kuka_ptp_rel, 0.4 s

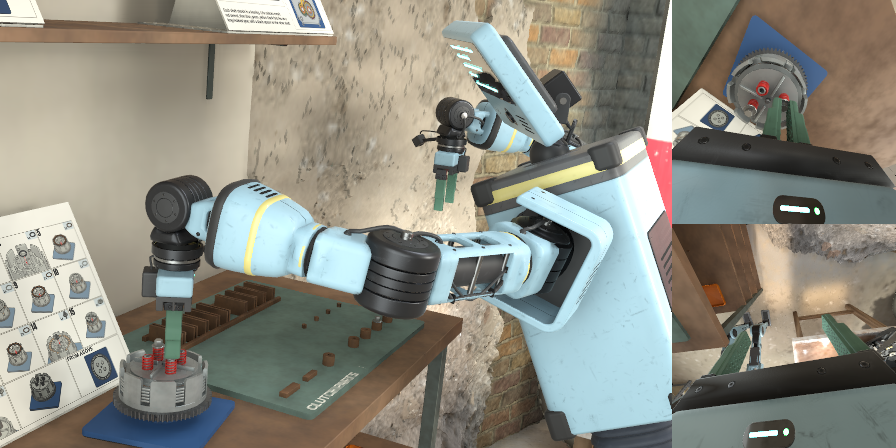R joints 137 70 -90 115 -75 105 -140, 417 -359 191, 0 0 -100, 11 -99 0, 100. L joints 133 78 -98 74 -89 98 -150, 459 623 126, 1 0 -100, -56 83 -1, 9. Torso joints 412. Base. Camera -226 1566 602, 42 -88 -24, -89 -45 9

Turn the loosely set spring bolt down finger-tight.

R: PTP_REL {A1 -0.07, A2 0.03, A3 0.00, A4 -0.01, A5 -0.04, A6 -0.03, A7 -0.05}
L: PTP_REL {A1 -0.66, A2 0.06, A3 0.80, A4 0.19, A5 -0.17, A6 0.08, A7 -9.59}
L: GRIP(0.0)
